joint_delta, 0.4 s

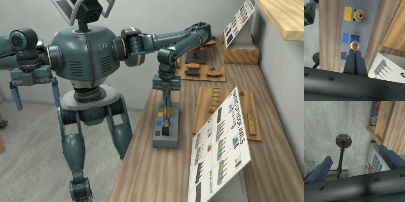R joints 115 50 -86 107 -75 103 -106, 428 -217 1115, 14 0 -99, 26 97 4, 110. L joints 122 69 -117 131 101 -86 28, 335 267 968, 0 -1 -100, 50 87 0, 3. Torso joints 358. Base. Camera 1310 -141 1565, -83 29 -48, 34 94 -2

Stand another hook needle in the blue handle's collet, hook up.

L485503493505482513504497 B500500500
